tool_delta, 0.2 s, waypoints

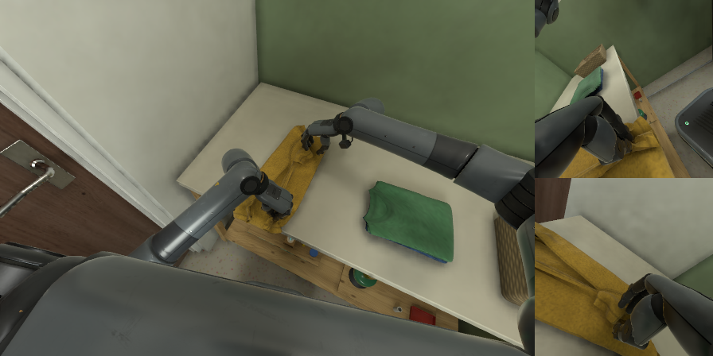R 163 558 478, 0 100 -1, -81 0 59, 26, tips 17 27 123, 26 69 124, 6 70 124, -15 69 121. L 28 590 242, 0 100 0, -96 0 28, 0, tips 15 -36 123, 23 -46 123, 6 -48 124, -13 -48 121. Base. Head 11 57. Camera 1400, 0 84 54, 100 0 0

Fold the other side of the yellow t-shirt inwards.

R500500520500500500497t500504500i500498500m500499501r500500500 L500500500t505474489i499515492m500508496r500500500
